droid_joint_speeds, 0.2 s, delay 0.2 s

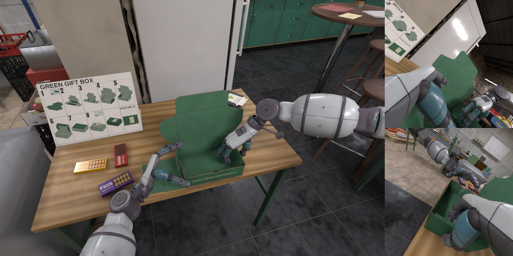R joints 84 41 -84 83 103 -53 -57, 717 -110 824, 0 0 -100, 6 100 0, 32, tips 21 33 153, 29 85 155, 6 86 155. L joints 34 34 -27 84 140 -36 -30, 717 118 885, 2 -99 -12, -97 2 -26, 119, tips 24 34 143, 30 -129 154, 5 -130 154. Torso joints 508. Base. Camera 243 205 1505, 71 -20 -68, -28 -96 -1

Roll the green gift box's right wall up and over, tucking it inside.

[0.00, 0.00, 0.00, -0.01, 0.00, 0.00, -0.01, 0.75, 0.000, 0.000, 0.000, 0.000, 0.000, 0.000, 0.000, 0.000, 0.000, -0.33, -0.19, 0.19, 0.28, -0.08, 0.60, -0.16, 0.00, 0.000, 0.000, 0.000, 0.000, 0.000, 0.000, 0.000, 0.000, 0.000, 0.000, 0.000, 0.000, 0.00]
